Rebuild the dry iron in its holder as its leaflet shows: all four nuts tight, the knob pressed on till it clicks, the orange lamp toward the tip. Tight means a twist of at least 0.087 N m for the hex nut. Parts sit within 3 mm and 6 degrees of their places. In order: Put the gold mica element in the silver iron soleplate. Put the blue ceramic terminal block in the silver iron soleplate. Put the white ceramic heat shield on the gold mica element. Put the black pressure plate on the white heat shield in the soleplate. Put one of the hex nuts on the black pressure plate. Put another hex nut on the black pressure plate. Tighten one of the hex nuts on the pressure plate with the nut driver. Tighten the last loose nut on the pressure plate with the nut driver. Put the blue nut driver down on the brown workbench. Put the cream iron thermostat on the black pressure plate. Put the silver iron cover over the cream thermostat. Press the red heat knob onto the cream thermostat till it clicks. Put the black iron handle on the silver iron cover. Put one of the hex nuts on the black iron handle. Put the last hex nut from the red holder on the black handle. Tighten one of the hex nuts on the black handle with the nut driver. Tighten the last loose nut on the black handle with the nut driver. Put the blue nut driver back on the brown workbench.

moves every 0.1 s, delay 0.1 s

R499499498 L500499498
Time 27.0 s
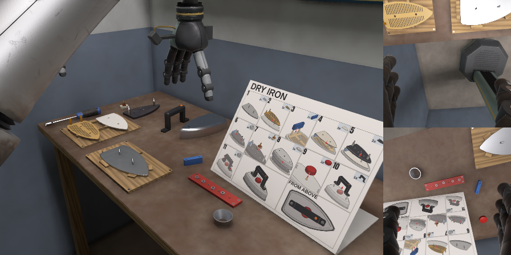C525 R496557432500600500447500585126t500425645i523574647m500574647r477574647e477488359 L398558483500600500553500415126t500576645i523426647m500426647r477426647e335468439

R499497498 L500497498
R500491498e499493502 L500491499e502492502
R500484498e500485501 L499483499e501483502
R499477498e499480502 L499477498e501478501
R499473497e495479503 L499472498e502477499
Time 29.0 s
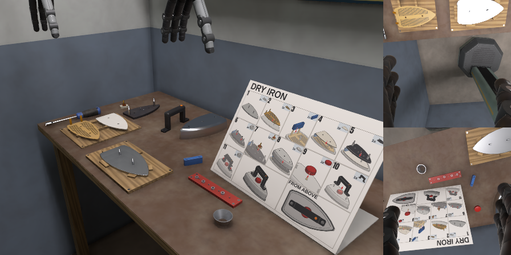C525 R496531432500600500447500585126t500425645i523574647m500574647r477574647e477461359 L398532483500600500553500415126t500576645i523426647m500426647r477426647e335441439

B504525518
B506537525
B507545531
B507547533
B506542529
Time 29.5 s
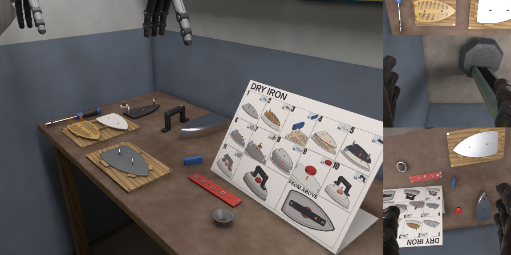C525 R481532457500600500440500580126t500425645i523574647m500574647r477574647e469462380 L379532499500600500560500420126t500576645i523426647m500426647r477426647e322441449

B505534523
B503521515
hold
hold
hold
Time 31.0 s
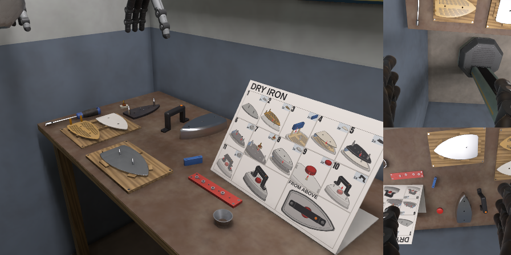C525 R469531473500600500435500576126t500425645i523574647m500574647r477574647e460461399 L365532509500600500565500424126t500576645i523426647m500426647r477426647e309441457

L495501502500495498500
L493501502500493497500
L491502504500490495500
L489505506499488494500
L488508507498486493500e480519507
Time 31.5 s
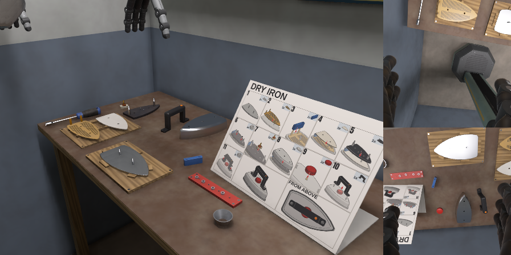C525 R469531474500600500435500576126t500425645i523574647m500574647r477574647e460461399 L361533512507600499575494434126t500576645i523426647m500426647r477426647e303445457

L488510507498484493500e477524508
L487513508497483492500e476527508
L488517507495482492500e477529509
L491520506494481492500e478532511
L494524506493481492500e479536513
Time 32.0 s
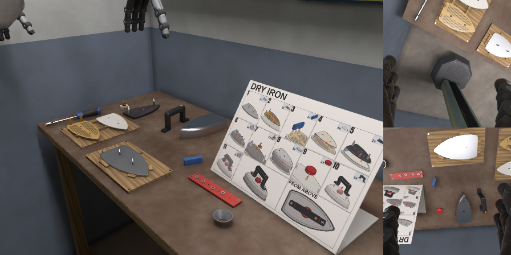C525 R469531474500600500435500576126t500425645i523574647m500574647r477574647e460462399 L355541517522597496590478461126t500576645i523426647m500426647r477426647e290458460

L497527504492481492500e481539514
L501531503491481493500e484542517
L506533502489482494500e488542519
L512534500488484495500e494544523
L518535498488485496500e498544524
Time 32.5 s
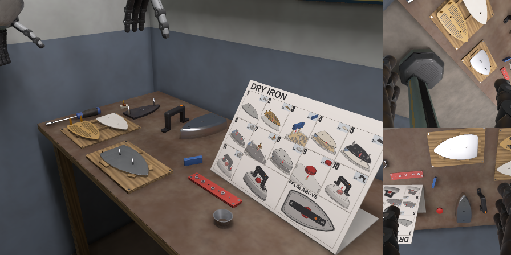C525 R469531474500600500435500576126t500425645i523574647m500574647r477574647e461461399 L356558520538592489592462500126t500576645i523426647m500426647r477426647e280480468

L523534497488486497500e503541524
L527534495488487499500e510541527
L530531494488489501500e516536529
L533528493489491503500e519530530
L533525493490492505500e525527531
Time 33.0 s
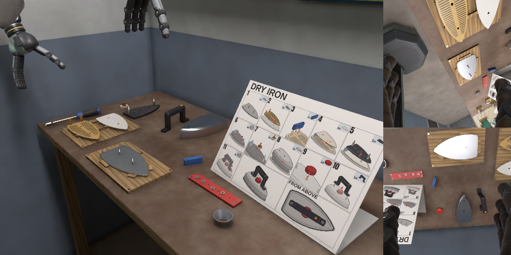C525 R469531474500600500435500576126t500425645i523574647m500574647r477574647e461461399 L370577518543587478588464531126t500576645i523426647m500426647r477426647e283502482

L533521494492493506500e527521530
L532517495495494508500e530514529
L529515495496495509500e532510526
L526511497498495510500e532506524
Re497501503 L523508499500495510500e533499522
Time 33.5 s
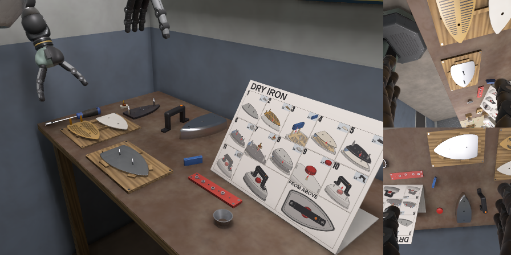C525 R469531474500600500435500576126t500425645i523574647m500574647r477574647e461461398 L387588515534590471587482545126t500576645i523426647m500426647r477426647e299512497

L521504503502495511500e534493520
L518501506504494511500e533488517
L514499508505494511500e531486515
L509497509506495510500e529485511
L507494510507495509500e525485509
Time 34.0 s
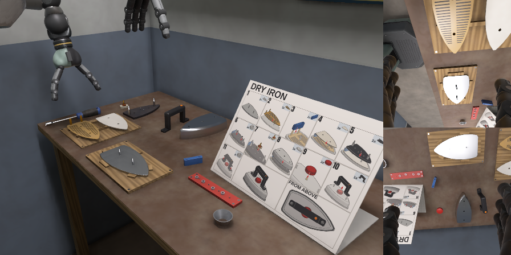C525 R469531474500600500435500576126t500425645i523574647m500574647r477574647e460461398 L397590519518596479584496553126t500576645i523426647m500426647r477426647e316508506

L505492512508495509500e522483507
L503492512507495508500e523484506
L501491512507495507500e518485504
L501491511507496505500e514484502
L500492509506497504500e512488501
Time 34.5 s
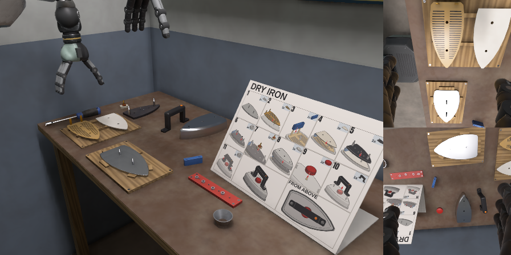C525 R469531474500600500435500576126t500425645i523574647m500574647r477574647e461461398 L398586526505600493579500561126t500576645i523426647m500426647r477426647e327499509

L499493507504497504500e510490501
L499494504503498503500
L500496502502499501500
hold
hold
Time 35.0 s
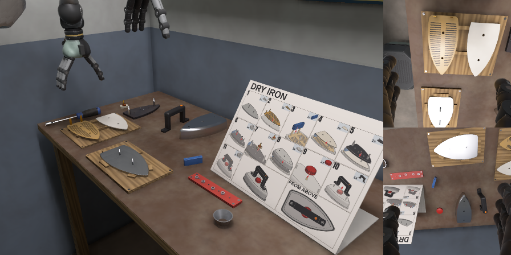C525 R469531474500600500435500576126t500425645i523574647m500574647r477574647e460461398 L398584530500600499577500564126t500576645i523426647m500426647r477426647e330495509

hold
hold
L500498498
L499498497
L499498497
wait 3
Lr500496498
Lr500487494
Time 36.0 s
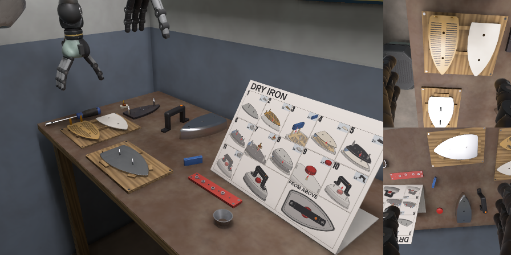C525 R469531474500600500435500576126t500425645i523574647m500574647r477574647e460461398 L398584530500600500577500564126t500576645i523426647m500426647r477426647e330495509

Lr500481490
Lr500477486
Lr500482487
Lr500490492
hold
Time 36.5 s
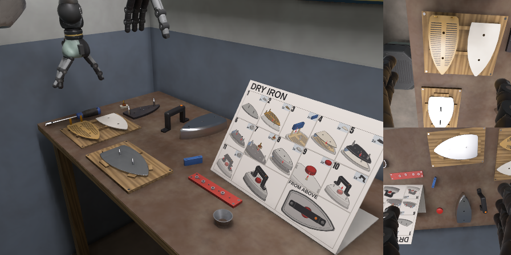C525 R469531474500600500435500576126t500425645i523574647m500574647r477574647e460461398 L398584530500600499577500564126t500576645i523426647m500426647r477400631e330495509

Lr500497497
R500500496 Lt500499500i500502500m500502500r500498498
R503505489500497500500 L499507498t500495500i500505500m500505500
R506511479500494500500e521493482 L498519497t500492500i500508500m500508500
R511517468500490500500e528487469 L497532496t500490500i500510500m500510500
R514522460500487500500e531489464 L497541496501500500500t500490500i500510500m500510500r500497497
R514526454500485500500e535496462 L497546496t500495500i500501500m500501500
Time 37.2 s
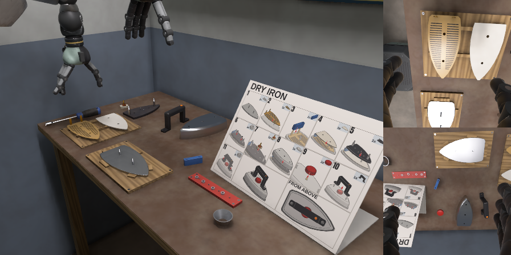C525 R471536466500600499429501570126t500425645i523574647m500574647r477574647e469458390 L397592529500600499577500564116t500568645i523435647m500435647r477400632e330498510

R513527452500485501500e535502462 L497544495t500489503i500508502m500508502r500499499
R513527451500485501500e533505463 L497534496t500504500i500502500m500502500r500497497e505518503
R514527452500485500500e528506464 L498522497t500501499i500503499m500503499e503515502
R514527453500485500500e524507466 L498510497t500500498
R513526453500485500500 L499502498t500497499i500499500m500499500
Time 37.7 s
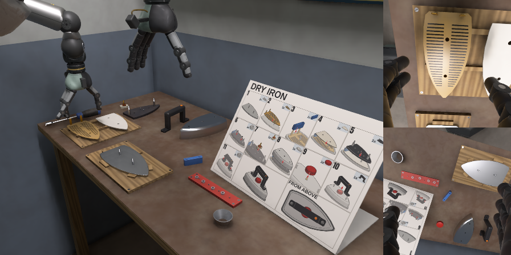C525 R479551441500600500412500547126t500425645i523574647m500574647r477574647e487458368 L396613528500600500577500564103t500563646i523442647m500442647r477401633e333506511

R514525453500485500500 Lt500486501i500511501m500511501r500498498
R516525453500485500500 Lt500500499i500501500m500501500r500496496
R516527453500484500500 Lt500495500i500503500m500503500r500496497
R515527453500485500500 Lt500504499i500495499m500495499r500497498
R514527453499485500500e519524463 Lr500496496
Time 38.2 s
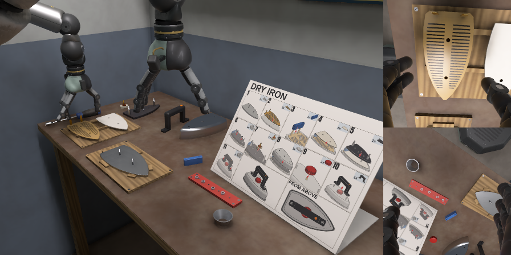C525 R486566416500600500402500519126t500425645i523574647m500574647r477574647e498464347 L396614528500600500577500564094t500557646i523446647m500446647r477401633e332507511

R513526452499485500500e521534459
R513525453500485500500 Lr500497497
R514525454500485500500
R513525457500486500500e505526461
R512524459500486500500e502527462
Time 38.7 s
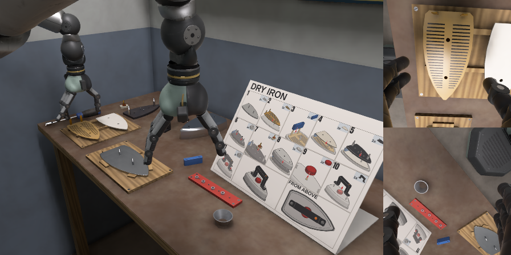C525 R494581390500600500400500491126t500425645i523574647m500574647r477574647e506478323 L396614528500600500577500564099t500559645i523443646m500443646r477401632e332507511

R510519467500489499500e500525469
R506512478500493499500e500522478 Lr500496496
R502505488e500513490
R500502496499499500500
hold
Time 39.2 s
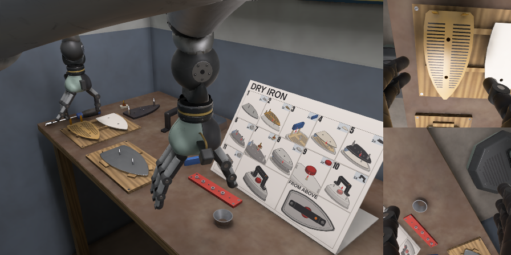C525 R498590375500600501403500474126t500425645i523574647m500574647r477574647e505491307 L396613527500600500577500564099t500559645i523443646m500443646r477400632e332507511

R499499500
hold
hold
hold
R499498498
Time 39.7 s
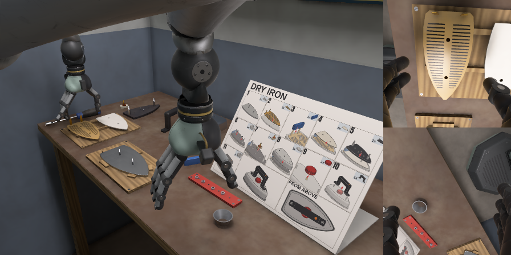C525 R498590375500600500404500474126t500425645i523574647m500574647r477574647e506490308 L396614528500600500577500564099t500559645i523443646m500443646r477400632e333507511

hold
hold
hold
L500510499500499500500
L499521499e507512502
R500500500 L499527499500499500500e508517502
